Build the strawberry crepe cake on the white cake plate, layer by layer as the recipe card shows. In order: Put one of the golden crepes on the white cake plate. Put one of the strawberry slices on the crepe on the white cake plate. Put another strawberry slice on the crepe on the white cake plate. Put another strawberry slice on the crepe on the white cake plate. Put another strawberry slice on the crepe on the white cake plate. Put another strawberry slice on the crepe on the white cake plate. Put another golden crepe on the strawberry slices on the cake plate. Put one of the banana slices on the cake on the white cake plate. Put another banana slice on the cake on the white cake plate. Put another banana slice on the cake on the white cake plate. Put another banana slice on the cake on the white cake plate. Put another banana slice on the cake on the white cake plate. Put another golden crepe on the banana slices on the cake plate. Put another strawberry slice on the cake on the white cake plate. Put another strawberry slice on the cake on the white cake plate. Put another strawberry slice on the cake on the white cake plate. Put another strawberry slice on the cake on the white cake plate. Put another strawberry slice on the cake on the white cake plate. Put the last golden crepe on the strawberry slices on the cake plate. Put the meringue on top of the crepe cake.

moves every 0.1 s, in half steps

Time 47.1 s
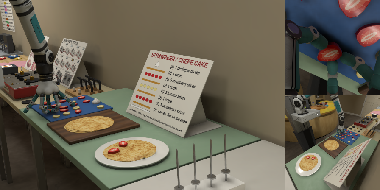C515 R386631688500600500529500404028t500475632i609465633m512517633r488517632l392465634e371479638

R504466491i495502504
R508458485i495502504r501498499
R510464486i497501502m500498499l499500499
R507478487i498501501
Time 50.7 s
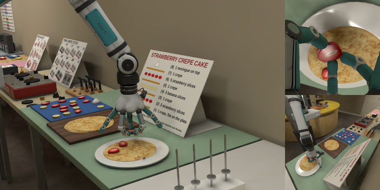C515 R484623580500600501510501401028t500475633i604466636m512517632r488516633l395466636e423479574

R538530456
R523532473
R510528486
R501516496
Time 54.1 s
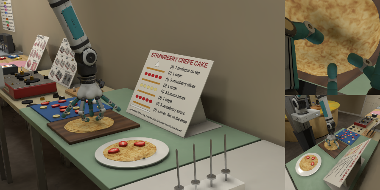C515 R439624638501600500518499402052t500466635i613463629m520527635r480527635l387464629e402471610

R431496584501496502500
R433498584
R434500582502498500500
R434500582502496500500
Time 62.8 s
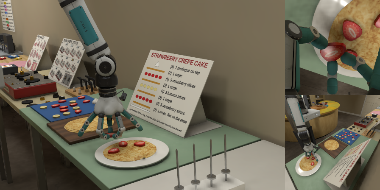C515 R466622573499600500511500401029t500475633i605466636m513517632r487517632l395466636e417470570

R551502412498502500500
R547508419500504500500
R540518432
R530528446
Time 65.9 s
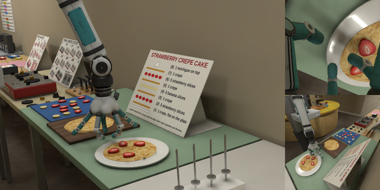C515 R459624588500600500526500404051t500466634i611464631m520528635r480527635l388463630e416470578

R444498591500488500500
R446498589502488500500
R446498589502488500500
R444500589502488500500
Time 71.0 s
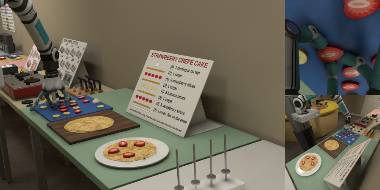C515 R387632712500600500573500432030t500474632i610464631m513517632r487518632l391465633e369493646

R500480498i497501503
R501476496i497501502l501500501
R504464491i496502503r501498499
R508456485
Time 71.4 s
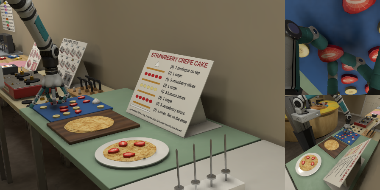C515 R387627712500600500573500432029t500475632i606465635m512517632r487518632l392465634e369489644

R510464484i496501503
R508478485
R504490491
hold
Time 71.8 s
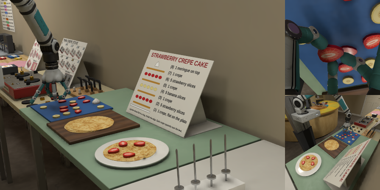C515 R389622709500600500573500432029t500475632i602466638m512517632r488518632l393465634e370485642

hold
hold
R508496485
R518496470t500501500
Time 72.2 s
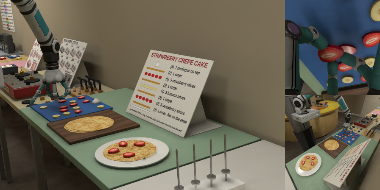C515 R390622707500600500573500432029t500475632i602467638m512517632r488518632l393465634e370484642

R534498447i501500499
R549498428500498500500i502500499
R559498414500496500500t500501499m500499500
R560498410i502500499l499500499
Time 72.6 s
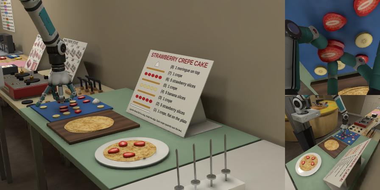C515 R399622694499600500574500433029t500474633i604466637m512517632r488518632l393465634e376479636

R561498408500498500500r501499500
R560498410i501499499
R562498411500496498500m499500500
R562498411i501499499
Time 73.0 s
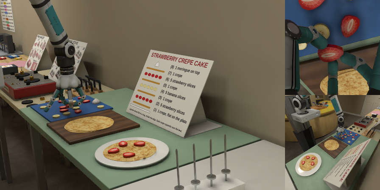C515 R414622673500600501576501435030t500474632i605466636m512517632r488518633l394466636e385473628

R560498410498498500500r500498499
R560498410498498500500
R560498410
R560498410500498500500
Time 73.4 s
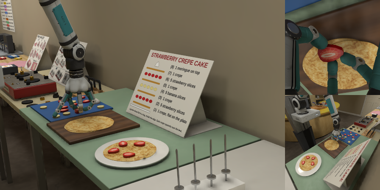C515 R426622656500600500577501436029t500474632i605465636m512518632r487518633l394466636e394470618

R562498411500496500500
R562498411
R560500410498498500500
R558500410498498500500
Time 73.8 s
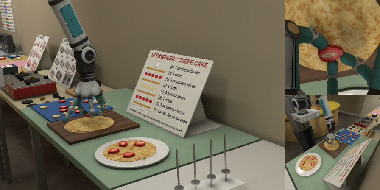C515 R441622634499600500578501438029t500474632i605465636m512518632r487518633l394466636e402469608

R560500410499498498500
R560498410499496498500
R560496410
R560496410500498500500
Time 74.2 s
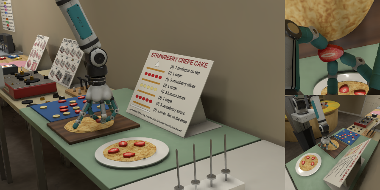C515 R454622615500600500579500439029t500474632i605465636m512518632r487518633l394466636e410469596

R562498411500498500500
R561500408
R560500410498498500500
R558500410498496500500
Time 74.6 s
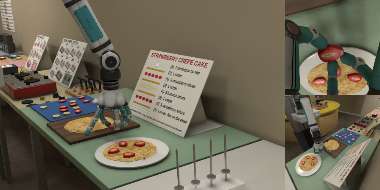C515 R468622595499600500581501441029t500474632i605465636m512518632r487518633l394466636e416472584

R560498412
R562498412500498498500
R559498414
R557498413498498500500
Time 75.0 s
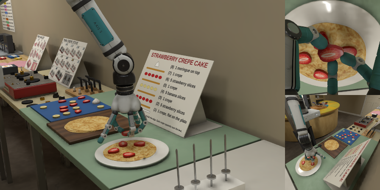C515 R481622576499600501582501442029t500474632i605465636m512518632r487518633l394466636e421476573

R554504419498496500500
R550510426m501499500r501498499
R541520438
R531530452
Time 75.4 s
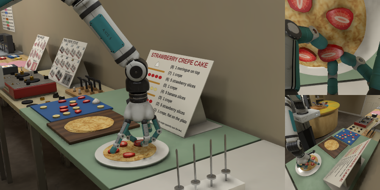C515 R491626561499600500582501443029t500474632i605465636m513517632r488517633l394466636e426484564

R518532471
R507528487
R501514496
R500502500m499499499
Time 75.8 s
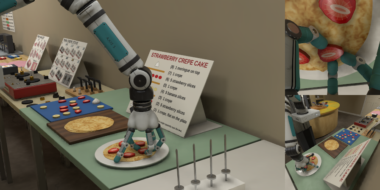C515 R493631559499600500582501443029t500474632i605465636m513517632r488517633l394466636e429490562

hold
hold
hold
hold
R496498501
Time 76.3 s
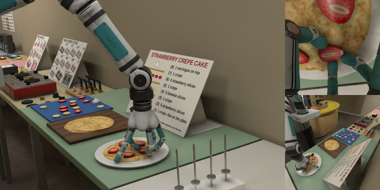C515 R494631559500600500582500443029t500474632i605465636m512517632r488517633l394466636e429490562

R495498503
R495498503
hold
hold
Rl496499497
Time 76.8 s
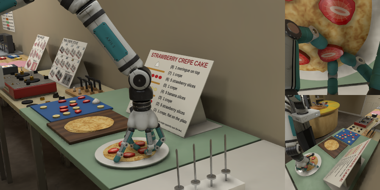C515 R493631559500600500582500443029t500474632i605465636m512517632r488517633l394466636e429489562

R498500500t500500499i502500498m501502501r499501500
R498498500t500496500i505499496m504506501r496505500l496499497
R496492499500498500500t500494501m506509501r494508500l495498496
R495480503500494500500t500495501i506498495
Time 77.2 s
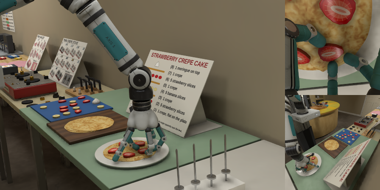C515 R493630559499600500583500444041t500470633i610464632m517523633r484523632l390464632e428489562

R491468510500486500500t500497500l497499497
R480460536498474501500r498502500
R468460562497462503500
R456472582497456503500
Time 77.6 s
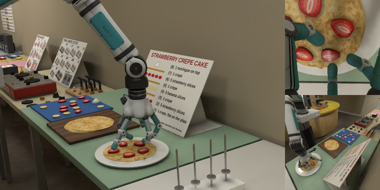C515 R488623569498600498593501464047t500468632i613463629m518526633r481526633l387463629e425482567

R453486589497456503500
R453494593499458504500
R453496593499460504500
R452498593499460506500
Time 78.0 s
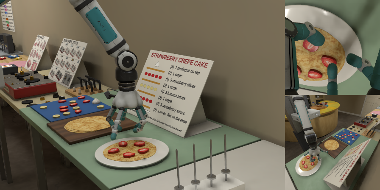C515 R478622589497600496600503495048t500468632i613463629m518526633r481526633l387463629e421477578

R450500592499460506500
R452500591501460504500
R453500589501460504500
R454500590500460506500
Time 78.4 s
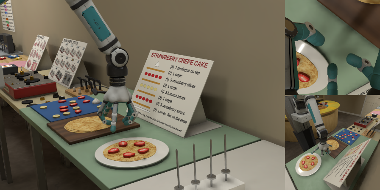C515 R468622609495600493596507525048t500468632i613463629m518526633r481526633l387463629e417476591

R454498591500460506500
R452498591500460506500
R452498591500460506500
R452502591500460506500
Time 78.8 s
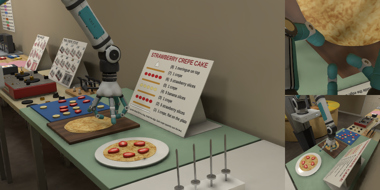C515 R458622629492599491584511553048t500468632i613463629m518526633r481526633l387463629e412477603

R455504588502462507500
R457510580502466507500
R462516569501470504500
R476522545501482502500
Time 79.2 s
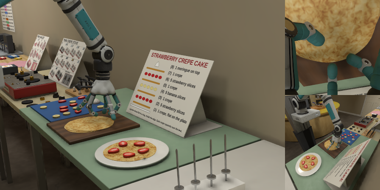C515 R449625646491599489568514572048t500468632i613463629m518526633r481526633l387463629e408480613

R489524520501492502500
R497516505
hold
R500498498
hold
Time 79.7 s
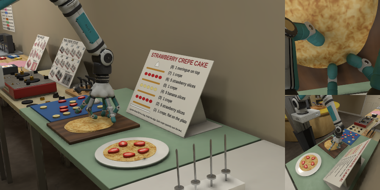C515 R449628648490599489567514573048t500468632i613463629m518526633r481526633l387463629e408484616

hold
hold
R501498496
R501498494
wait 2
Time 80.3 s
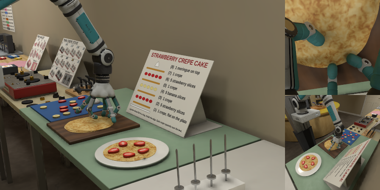C515 R449628647490599489567514573048t500468632i613463629m518526633r481526633l387463629e408484616

hold
R501498496500506500500
R502496492500514498500
R503494486500528498500
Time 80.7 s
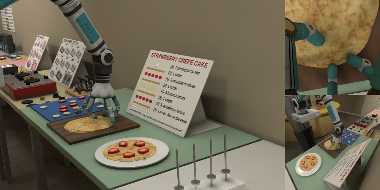C515 R449628646490599490572514568048t500468632i613463629m518526633r481526633l387463629e409483615

R507492481502540500500
R510494478502546500500
R510498476500548500500
R508500477500546500500
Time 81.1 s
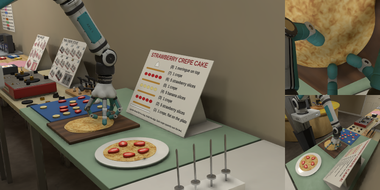C515 R451627642488599495591514539048t500468632i613463629m518526633r481526633l387463629e410482612

R505502481500542500500
R504500484500532500500
R502502490500520500500
R501506494500510500500
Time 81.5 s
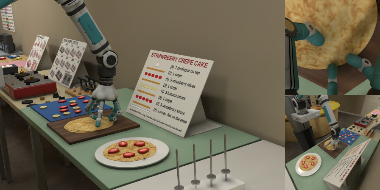C515 R452628640487599497597514519048t500468632i613463629m518526633r481526633l387463629e412482609

R500510498
R500512498
R500510498
R508504500
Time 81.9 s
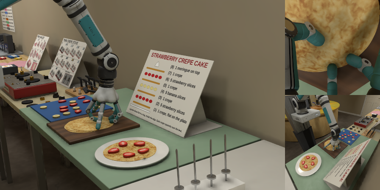C515 R453630640487599497597514519047t500468632i613463629m518525632r481525632l387463629e413484609

R518502501
R526502503m501502501
R530502504r500502501
R528500503
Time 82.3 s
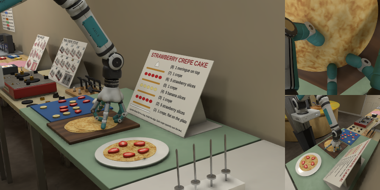C515 R458630641487599497597514519046t500468632i613463629m518524631r481524631l387463629e415486609

R524498502m501503502r500503502
R515494500m501504502
R507490498
R512492501502500490500
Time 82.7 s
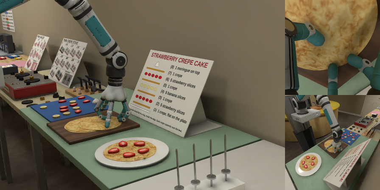C515 R462629641487599497597513519049t500468632i613463629m519527633r481527633l387463629e415488609

R522498503505500481500m500499500r499500500
R522502503505500481500r500499499
R516506502503500486500m500498499
R506506500
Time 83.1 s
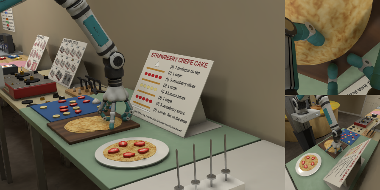C515 R466631643499600500598501519048t500468632i613463629m519526633r481526633l387463629e415486609

R500506498
R500504498500500498500
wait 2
Rt500500501m499499500r501498500
Rt500504501m497496500r503496500
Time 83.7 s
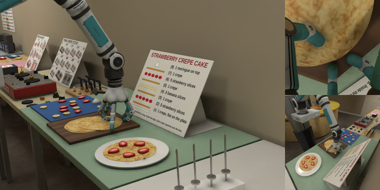C515 R466631643500600500598500519047t500468631i613463629m519526633r482526632l387463629e415487609

hold
Rm497496500r503496500
Rm497496500r503496500
Rt500502501m497496500r503496500
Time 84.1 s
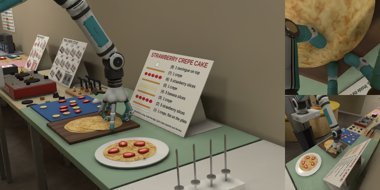C515 R466631643500600500598500519037t500472632i613463629m516521633r485521633l387463629e415487609

Rt500505501m497496500r503496500
R497500497m497496500r503496500
R493500496t500504501m497496500r503496500
R493500496t500504500m497496500r503496500
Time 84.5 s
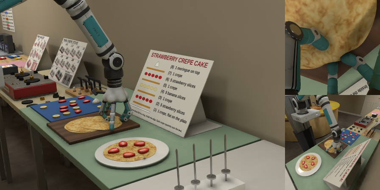C515 R465631642500600500598500519026t500478632i613463629m513517633r488517633l387463629e415486609

R493500496t500504501m497496500r503496500
R491500496t500504501m496496500r503496500
R491500496t500504501m496496500r503496500
R493500496t500504501m496496500r503495500
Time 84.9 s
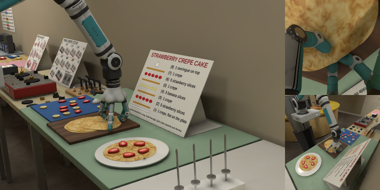C515 R464631642500600500598500519015t500484632i613463629m509512633r491512633l387463629e414485609

R493500496t500504500m497496499
R491500496t500504500r502497499
R491500496t500502499m498497498r503498498
R493500496t500506495i497501502m494493494r506493494l504501504
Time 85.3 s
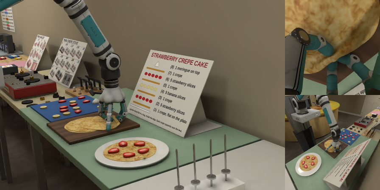C515 R462631642500600500598500519007t500489631i613463629m508509633r493509633l387463629e414485609

R492500498t500510492i494502505m492490491r508490491l506502505
R494496499t500508494i494502505r508492492l506502505
R499490498t500507495i494502505m493493493r507493493l506502505
R499482498t500506496i494502505m493494494r507494494l506502505
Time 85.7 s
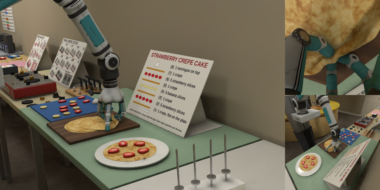C515 R462631642500600500598500519003t500491630i606465635m507507632r493506632l393465634e413484609

R495472497i494502505r506495494l506502505
R491456496t500505497i494502504m494495495r506495495l506502504
R489444495i494502504l506502504
R490450498i495502503
